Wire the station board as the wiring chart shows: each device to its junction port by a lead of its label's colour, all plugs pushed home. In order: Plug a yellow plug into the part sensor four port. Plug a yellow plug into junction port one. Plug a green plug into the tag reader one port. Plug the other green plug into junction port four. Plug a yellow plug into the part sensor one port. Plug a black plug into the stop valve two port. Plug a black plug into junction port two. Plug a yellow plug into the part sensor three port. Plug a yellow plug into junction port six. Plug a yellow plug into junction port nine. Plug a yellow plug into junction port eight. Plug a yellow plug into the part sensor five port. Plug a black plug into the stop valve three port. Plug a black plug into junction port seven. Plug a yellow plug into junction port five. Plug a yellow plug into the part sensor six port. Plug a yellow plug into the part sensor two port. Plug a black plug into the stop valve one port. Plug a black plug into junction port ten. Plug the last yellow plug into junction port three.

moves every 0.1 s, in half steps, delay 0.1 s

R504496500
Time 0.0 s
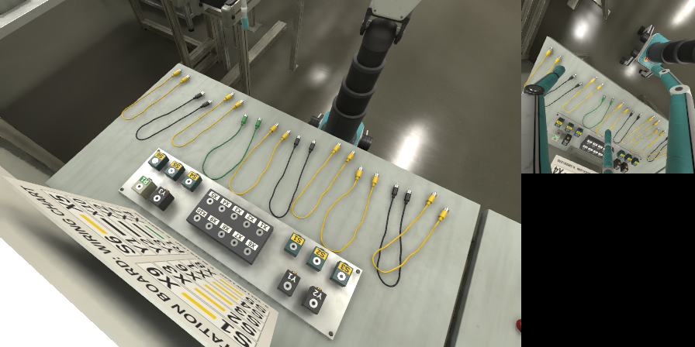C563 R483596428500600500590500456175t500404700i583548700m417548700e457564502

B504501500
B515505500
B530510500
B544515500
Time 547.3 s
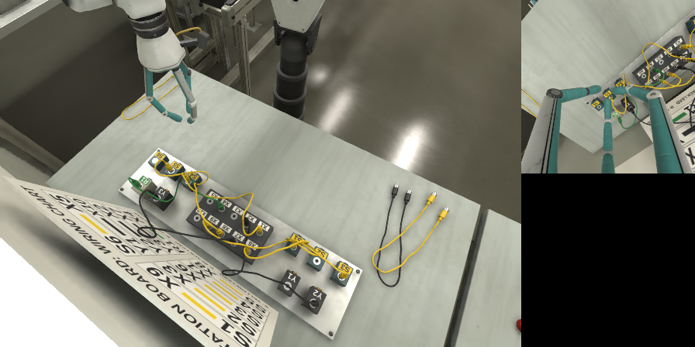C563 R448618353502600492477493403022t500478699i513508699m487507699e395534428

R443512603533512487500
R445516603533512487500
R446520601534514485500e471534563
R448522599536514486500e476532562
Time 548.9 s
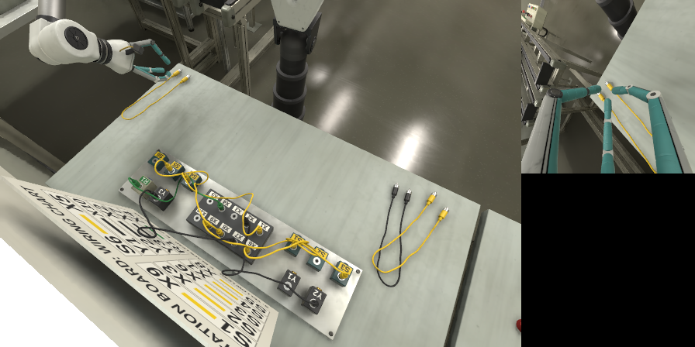C563 R415645422542571557462570440022t500478699i513508699m487507699e380560464

R475580566523508492500
R484566555
R492550539e500530518
R495534528e500526518
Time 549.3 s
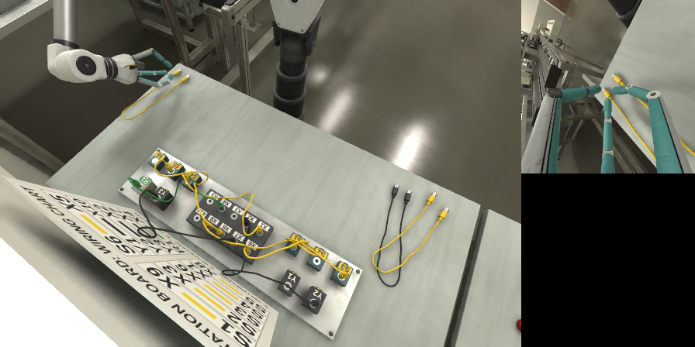C563 R411658434548561563463579451022t500478699i513508699m487507699e380568465

R498520516
R501510508
hold
R504500502
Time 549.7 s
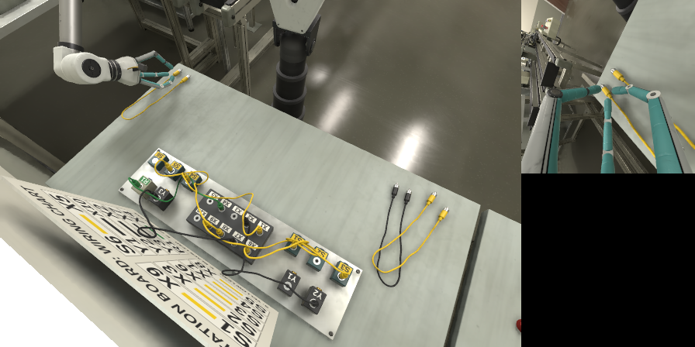C563 R410662436547562563463579451022t500478699i513508699m487507699e380571468

hold
hold
R500506516500510500500
R499512532500516500500
R498520538500516500500
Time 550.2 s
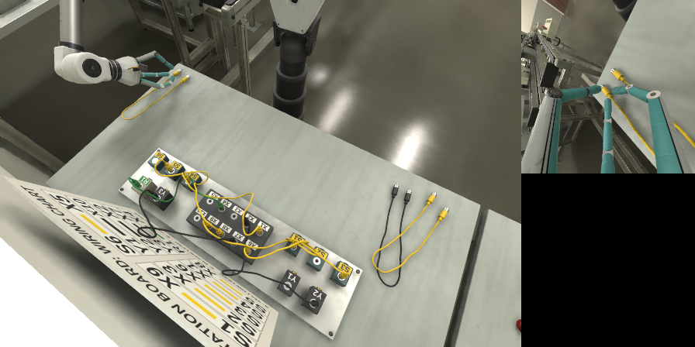C563 R410663437549562562462579452022t500478699i513508699m487507699e380571468

R501520530
R503518514e501516510
R502514504e502518502
R502508500
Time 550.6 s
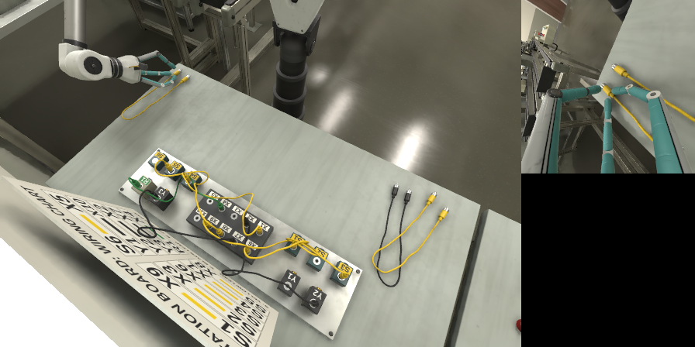C563 R410667442552561559460579454022t500478699i513508699m487507699e380573474

R502504500
hold
Rm500501500
Ri501502501m501503500
Ri502503502m501504501
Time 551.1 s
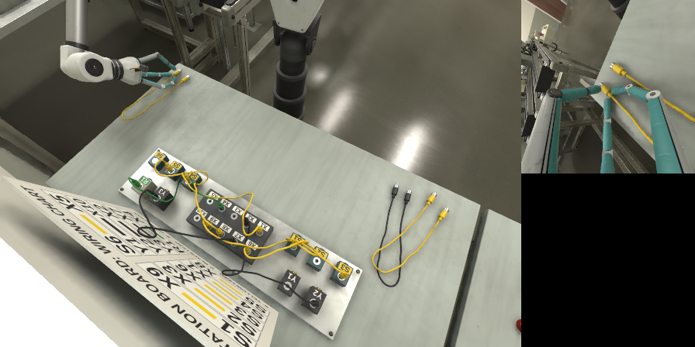C563 R410667442552561559459579454021t500478699i513507699m487506699e380574474

Ri502504502m501505501
Rm500506501
Ri495501501m506503501
hold
Ri495501501
Ri494500499m506501500
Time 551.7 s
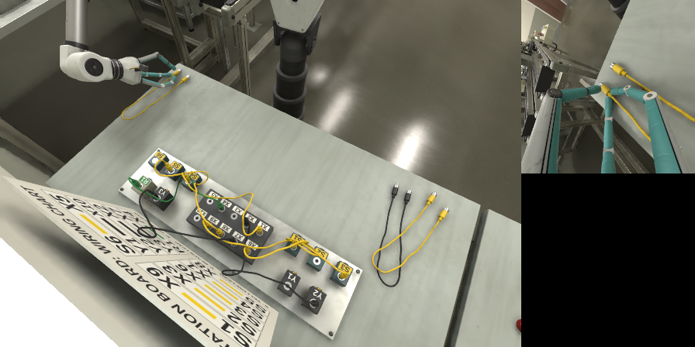C563 R410667442552562559459579454017t500478699i510506701m491506700e380574474

Ri493499498m506499499
Ri492498497m506498499
Rm506497498
Ri492498497
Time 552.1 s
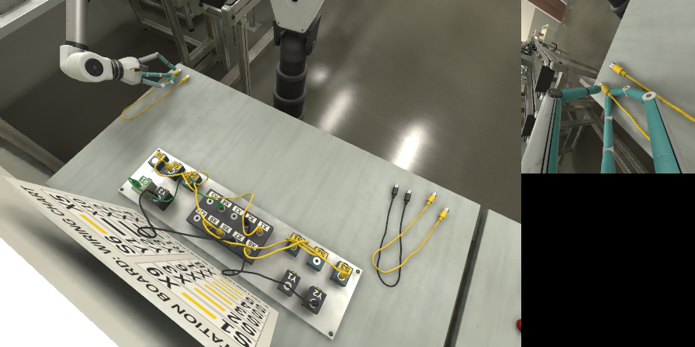C563 R409668442552562559459579454015t500478699i509505700m492505701e380574474

hold
Ri492498497m506500498
Rm505501498
hold
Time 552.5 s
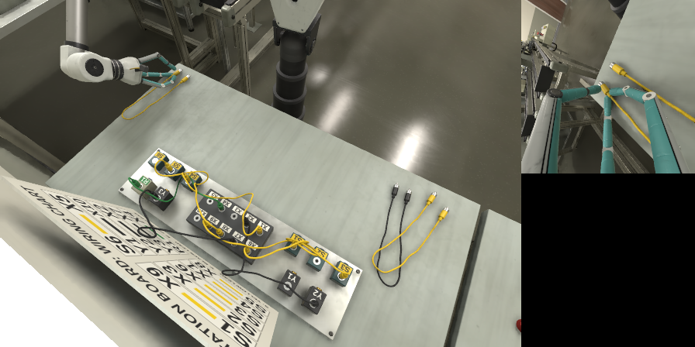C563 R410668442552562559459579454015t500478699i508505700m491504700e380574474

hold
Ri496498500m506498499
hold
Ri496498500m507499498
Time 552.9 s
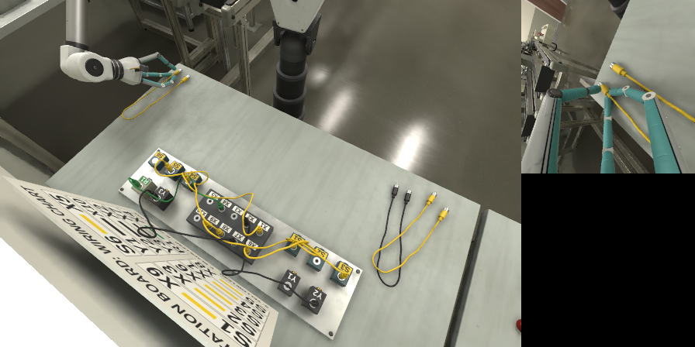C563 R410668442552562559459579454015t500478699i508504700m491504700e380574474

Ri494498499m509499498
Ri491498497m510499497
Ri491499497
hold
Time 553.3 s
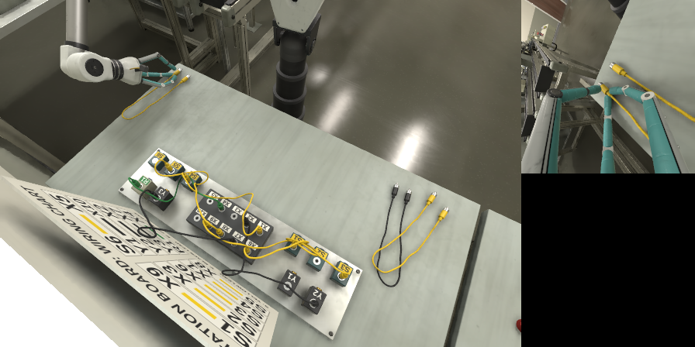C563 R410668442552562559459579454014t500478699i509504701m493504700e380574474

hold
hold
hold
R503482494
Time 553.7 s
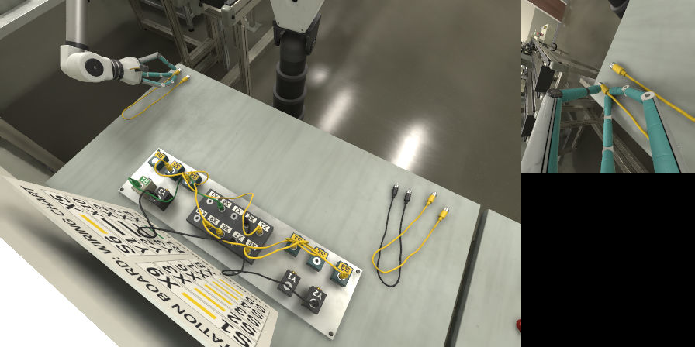C563 R410668442552562559459579454014t500478699i509504701m493504700e380574474

R501462486498500502500
R501430472487498507500
R504406464476496514500
R507394452466494519500
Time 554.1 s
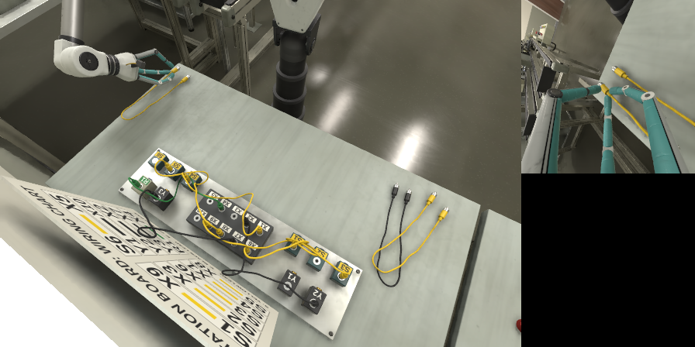C563 R409661439551565557458576451014t500478699i509504701m493504700e380573475

R514394443464492520500
R523404432462492520500
R536416423462492520500
R544434418462494522500
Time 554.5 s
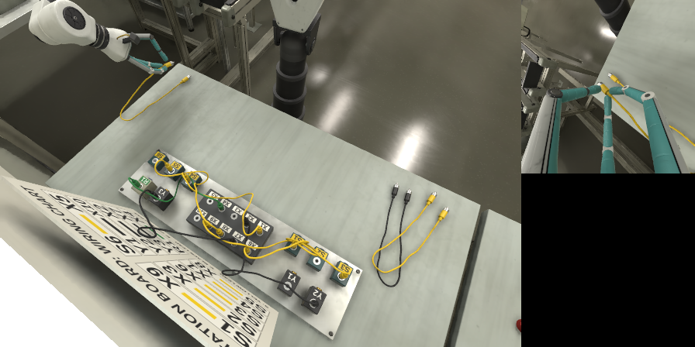C563 R411645427540581543453558434014t500478699i509504701m493504700e381567483

R553446413462494522500
R557458409462494522500
R562466406462492520500
R564474406462492520500e498472464
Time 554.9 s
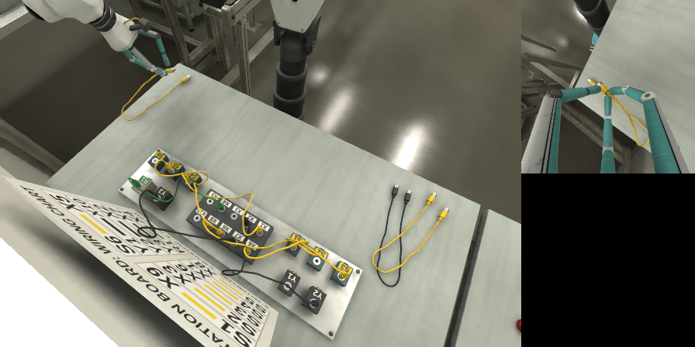C563 R418637411526593524449535421014t500478699i509504701m493504700e381564481

R566480406462492520500e498470456
R566484408460494522500e499470454
R568486408460494522500e501478450
R567486410460492520500e501478446
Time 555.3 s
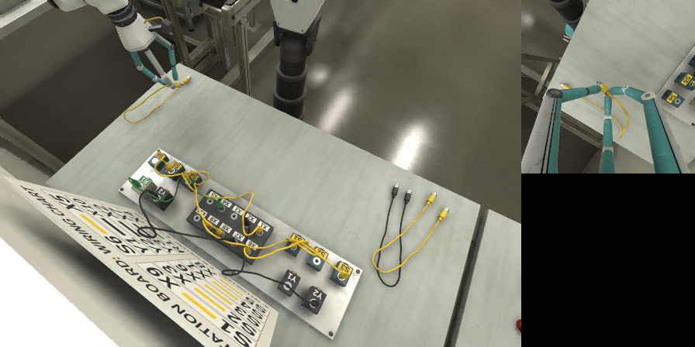C563 R428635394513599504450510414014t500478699i509504701m493504700e380559472

R567490410460492520500e506478438
R568490408460492520500
R568498406460492522500
R566498406460492522500
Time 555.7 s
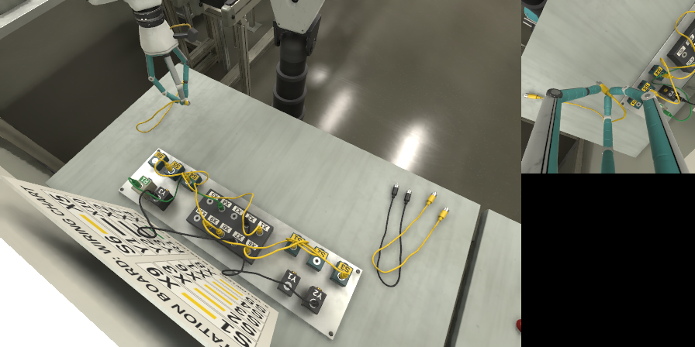C563 R438634377501598481454484412014t500478699i509504701m493504700e381554460

R566502406460492522500
R566508406460492520500
R564514404460492520500
R560518402460494522500
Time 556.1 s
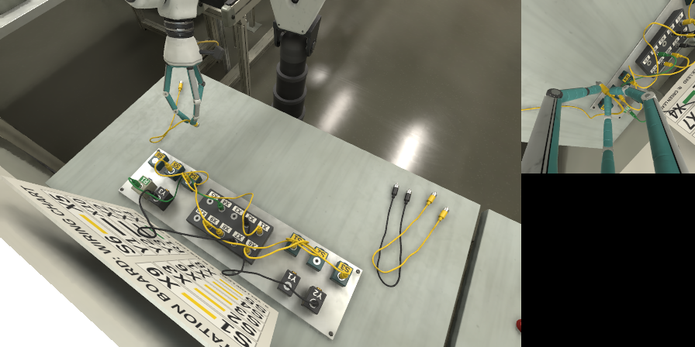C563 R448634359491591459462459417014t500478699i509504701m493504700e385551443

R556524401462494520500e543508392
R552530399472496515500
R547534394
R537540389494498503500
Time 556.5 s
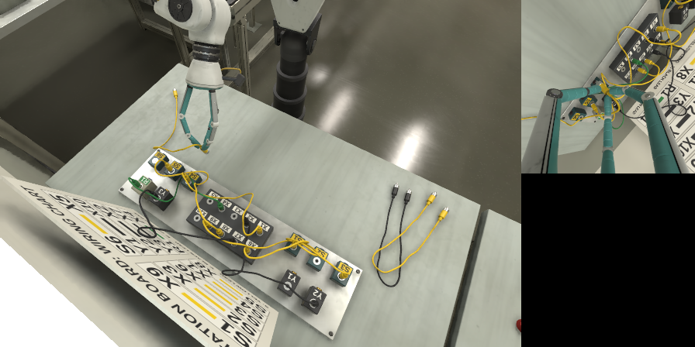C563 R456638340483580442470440426014t500478699i509504701m493504700e393552423

R527540388
R514532399
R505520416
R498510439
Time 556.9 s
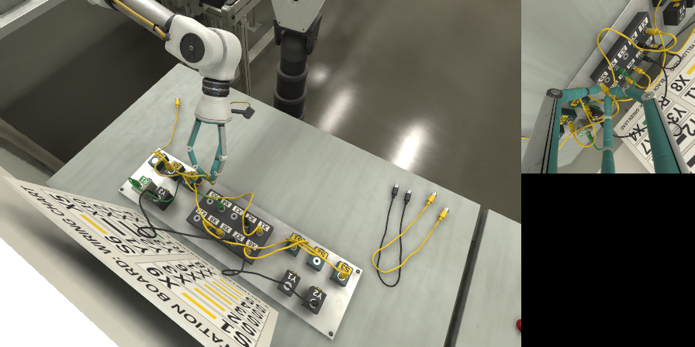C563 R461644322483579441471439426014t500478699i509504701m493504700e401557409

R496506459
R496502476
R499500486
R501498492
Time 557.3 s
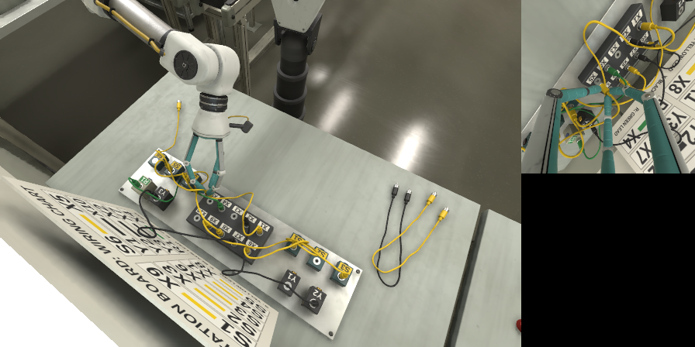C563 R460646315483579441471439426014t500478699i509504701m493504700e404558406

hold
hold
hold
hold
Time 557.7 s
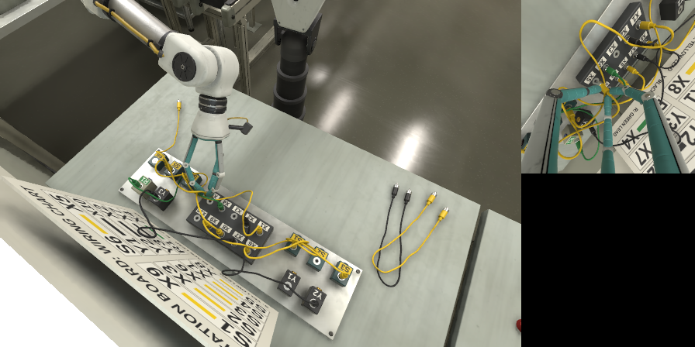C563 R460646314483579441471439427014t500478699i509504701m493504700e404559405

hold
R502498502498500502500
R502498502493496507500
R502500504489492513500
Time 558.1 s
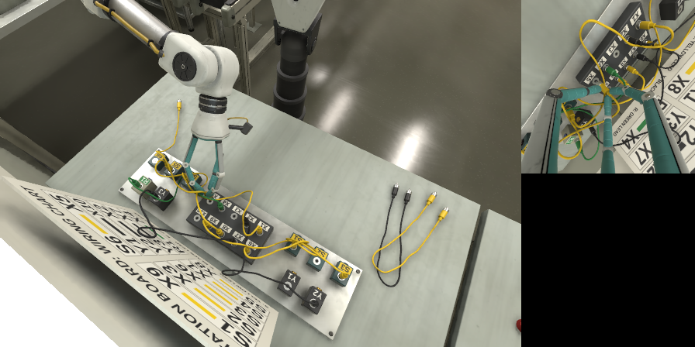C563 R459646314483578440471438427014t500478699i509504701m493504700e404559405

R503502506484488518500
R503504506484486520500
R506506505488490515500
R504508502
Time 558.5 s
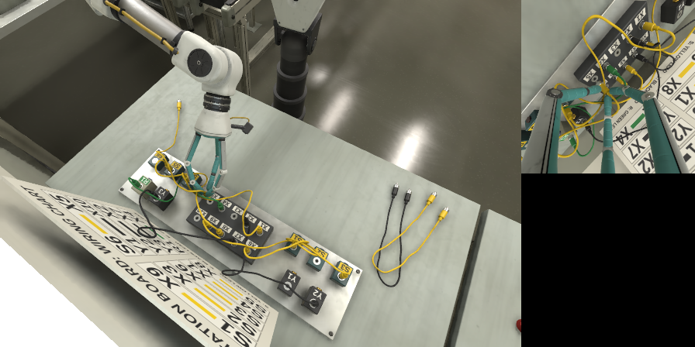C563 R459646314480571433483430431014t500478699i509504701m493504700e404559405

R504508500
R504506500
R504504500
R504502500
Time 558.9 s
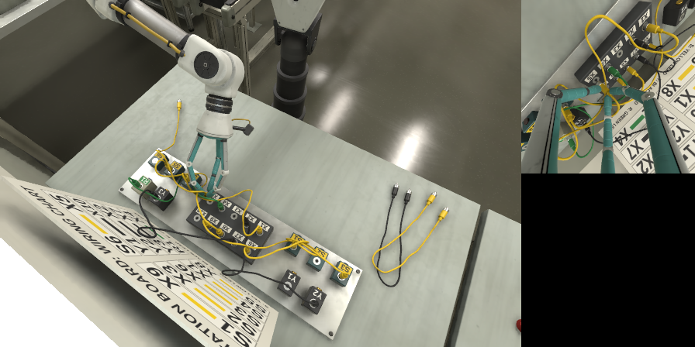C563 R459648314479570432485429432014t500478699i509504701m493504700e404560405

R502502500
R502502502
R502502502
R502504502
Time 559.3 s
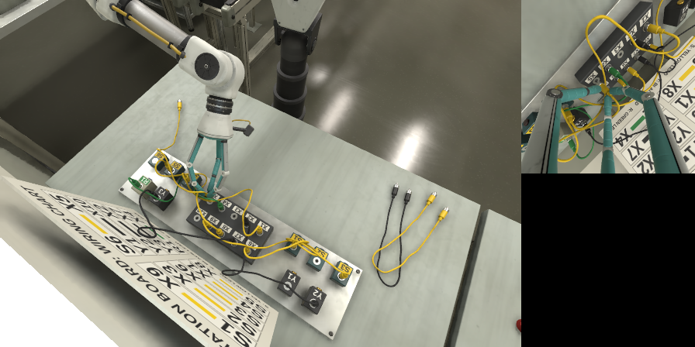C563 R459648314479570432485429432014t500478699i509504701m493504700e405560404

R502504500
R502504500
R502502500
R504502500
